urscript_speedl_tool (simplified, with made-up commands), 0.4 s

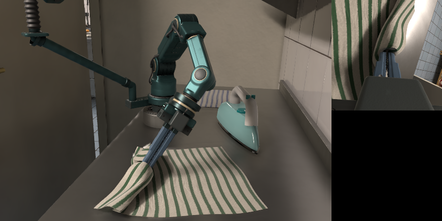R -37 332 633, -54 80 -26, -83 -56 -3, 3. Camera 379, 0 31 95, 100 0 0

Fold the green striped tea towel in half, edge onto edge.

speedl(in_tool([-0.006, -0.111, -0.072, 0.02, 0.07, -0.10]), a=5)
rq_move(254)
